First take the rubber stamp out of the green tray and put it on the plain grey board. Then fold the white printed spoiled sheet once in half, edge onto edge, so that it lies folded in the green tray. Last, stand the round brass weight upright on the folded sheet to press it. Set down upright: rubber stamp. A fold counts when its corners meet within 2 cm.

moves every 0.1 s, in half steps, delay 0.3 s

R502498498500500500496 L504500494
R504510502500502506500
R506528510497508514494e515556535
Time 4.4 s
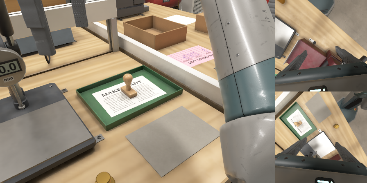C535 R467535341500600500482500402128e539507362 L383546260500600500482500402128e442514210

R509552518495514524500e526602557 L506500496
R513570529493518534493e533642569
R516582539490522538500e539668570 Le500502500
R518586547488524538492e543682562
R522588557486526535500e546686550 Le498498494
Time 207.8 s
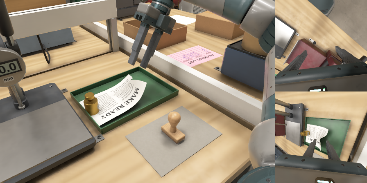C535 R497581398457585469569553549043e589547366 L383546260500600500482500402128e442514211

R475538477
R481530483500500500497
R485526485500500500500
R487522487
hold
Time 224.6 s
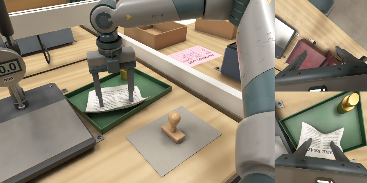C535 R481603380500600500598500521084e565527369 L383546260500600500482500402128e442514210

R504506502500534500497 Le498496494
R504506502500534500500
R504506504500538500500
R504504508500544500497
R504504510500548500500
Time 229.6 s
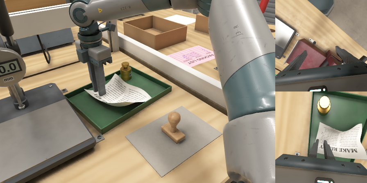C535 R465603396500600500567500425022e545520369 L383546260500600500482500402128e442514211

R505502488500492500500
R505504478500486500500
R507504470500478500500e510514504
R508504464500476500500 Le500502500
R508504462500474500500
R508504460500474500500
R510504460500474500500
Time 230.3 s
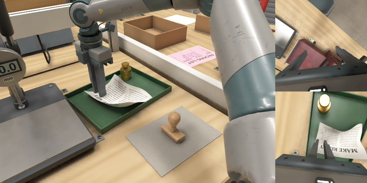C535 R466603394500600500571500429022e546520369 L383546260500600500482500402128e442515211

R510504460500474500500
R512506462500474500500
R512506462500474500500
R514506463500474500500
R516506463500474500500
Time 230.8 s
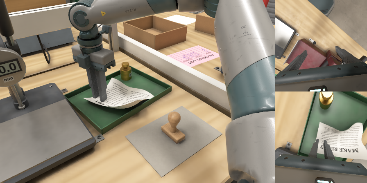C535 R467603387500600500582500442022e549521369 L383546260500600500482500402128e442514210

R518506463500474500500
R518506463500476500500
R518506463500476500500
R518506463500476500500
R520506463498474500500
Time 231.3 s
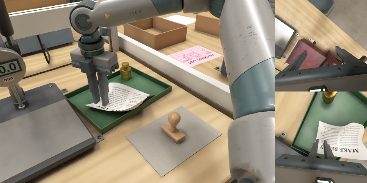C535 R469603380500600500590501457022e552521369 L383546260500600500482500402128e442514210

R520506465498476500500
R522506465500480500500
R523506467500484500500
R523506467
R523506471
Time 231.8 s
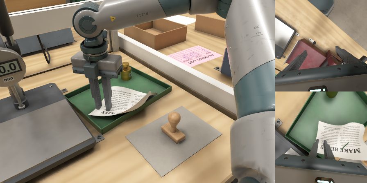C535 R472603374500600500596500472022e556522369 L383546260500600500482500402128e442514211

R517506479
hold
R506506492
hold
hold
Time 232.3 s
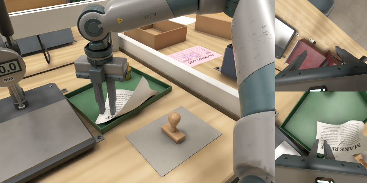C535 R475603368499600500598501479022e560521368 L383546260500600500482500402128e442514211

hold
hold
hold
R506506506500514500500
R509506514500528500500
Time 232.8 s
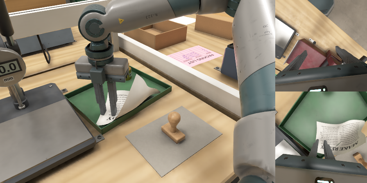C535 R476603368500600500598500479022e560521368 L383546260500600500482500402128e442514211

R513506523500540500500
R517506529500546500500e506496496
R517506531500548500500e506496496
R517506533500550500500
R517506533500550500500
R517506533500550500500
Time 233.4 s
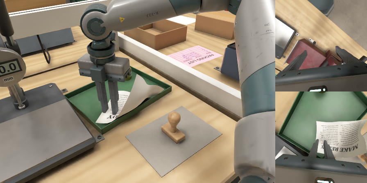C535 R477603371500600500593500463022e561519367 L383546260500600500482500402128e442514211

R517506533500546500500
R517506531500542500500
R511506522500532500500
hold
hold
